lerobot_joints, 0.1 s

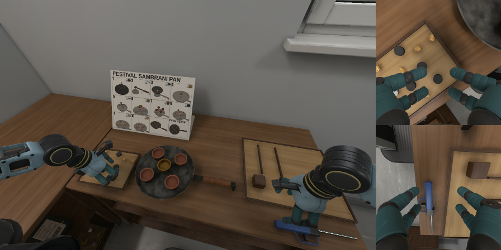R joints 53 75 -62 137 78 -91 57, 334 -246 105, 0 0 -100, 100 4 0, 66, tips 19 -41 132, 19 41 131, -19 41 131, -19 -41 131. L joints 57 106 -84 131 82 -44 81, 346 359 55, 28 -20 -94, -58 -81 0, 32, tips 19 24 109, 19 -24 109, -19 -24 109, -19 24 109. Torso joints 642. Base. Head 12 45. Camera 131 17 585, 69 15 -71, 21 -98 0
{"right_j1.pos": 53.3, "right_j2.pos": 75.3, "right_j3.pos": -61.9, "right_j4.pos": 137.2, "right_j5.pos": 78.2, "right_j6.pos": -91.1, "right_j7.pos": 57.1, "right_grip.pos": 59, "right_thumb_x.pos": 18.6, "right_thumb_y.pos": -40.6, "right_thumb_z.pos": 131.5, "right_index_x.pos": 18.6, "right_index_y.pos": 41.1, "right_index_z.pos": 130.7, "right_middle_x.pos": -18.6, "right_middle_y.pos": 41.1, "right_middle_z.pos": 131.2, "right_ring_x.pos": -18.6, "right_ring_y.pos": -41.5, "right_ring_z.pos": 131.1, "left_j1.pos": 56.6, "left_j2.pos": 106.0, "left_j3.pos": -84.3, "left_j4.pos": 131.1, "left_j5.pos": 82.5, "left_j6.pos": -44.4, "left_j7.pos": 80.5, "left_grip.pos": 29, "left_thumb_x.pos": 18.5, "left_thumb_y.pos": 24.2, "left_thumb_z.pos": 109.4, "left_index_x.pos": 18.6, "left_index_y.pos": -23.9, "left_index_z.pos": 109.1, "left_middle_x.pos": -18.6, "left_middle_y.pos": -23.9, "left_middle_z.pos": 108.8, "left_ring_x.pos": -18.6, "left_ring_y.pos": 23.7, "left_ring_z.pos": 108.8, "t1.pos": 642.2, "forward.pos": 0.0, "left.pos": 0.0, "turn_left.pos": 0.0, "pan.pos": 12.0, "tilt.pos": 44.9}

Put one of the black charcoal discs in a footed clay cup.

{"right_j1.pos": 53.3, "right_j2.pos": 75.2, "right_j3.pos": -61.9, "right_j4.pos": 137.2, "right_j5.pos": 78.2, "right_j6.pos": -91.1, "right_j7.pos": 57.1, "right_grip.pos": 59, "right_thumb_x.pos": 18.6, "right_thumb_y.pos": -40.8, "right_thumb_z.pos": 131.5, "right_index_x.pos": 18.6, "right_index_y.pos": 41.3, "right_index_z.pos": 130.7, "right_middle_x.pos": -18.6, "right_middle_y.pos": 41.9, "right_middle_z.pos": 131.1, "right_ring_x.pos": -18.6, "right_ring_y.pos": -42.1, "right_ring_z.pos": 131.0, "left_j1.pos": 56.4, "left_j2.pos": 104.7, "left_j3.pos": -84.3, "left_j4.pos": 130.5, "left_j5.pos": 81.5, "left_j6.pos": -44.3, "left_j7.pos": 81.5, "left_grip.pos": 29, "left_thumb_x.pos": 18.5, "left_thumb_y.pos": 24.4, "left_thumb_z.pos": 110.0, "left_index_x.pos": 18.6, "left_index_y.pos": -24.5, "left_index_z.pos": 108.9, "left_middle_x.pos": -18.6, "left_middle_y.pos": -24.6, "left_middle_z.pos": 108.6, "left_ring_x.pos": -18.6, "left_ring_y.pos": 24.9, "left_ring_z.pos": 109.1, "t1.pos": 642.1, "forward.pos": 0.0, "left.pos": 0.1, "turn_left.pos": 0.0, "pan.pos": 12.1, "tilt.pos": 44.9}
